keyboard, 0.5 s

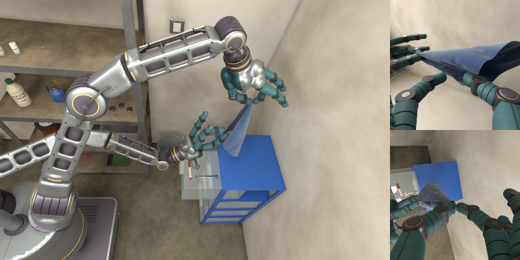R 316 622 620, 50 85 14, 86 -49 -14, 0, tips 0 -13 233, 37 125 232, 0 14 236, -37 125 232. L 247 867 612, 82 -52 23, 50 85 15, 40, tips 0 35 232, 37 -164 207, 0 -33 235, -37 -165 206. Camera 2049, 10 81 58, 99 -13 0

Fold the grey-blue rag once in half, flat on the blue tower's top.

L> d5 f11 w1 x20 thumb 0 -10 1 index 0 0 1 middle 0 11 0 ring 0 1 0
